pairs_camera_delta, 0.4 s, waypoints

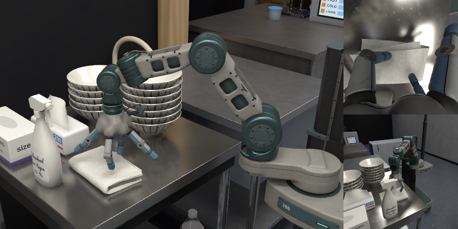R -175 133 1341, 0 90 43, -18 42 -89, 70, tips 0 -44 158, 124 0 138, 0 44 157, -124 0 138. Camera 1583, 1 -90 -43

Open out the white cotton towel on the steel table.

position x=-33 y=+6 z=+14 rotation rx=+0.3 ry=-10.1 rz=-4.5 grip=+1 thumb thumb_x=+0 thumb_y=+0 thumb_z=+0 index index_x=+0 index_y=+0 index_z=+0 middle middle_x=+0 middle_y=+0 middle_z=+0 ring ring_x=+0 ring_y=+0 ring_z=+0
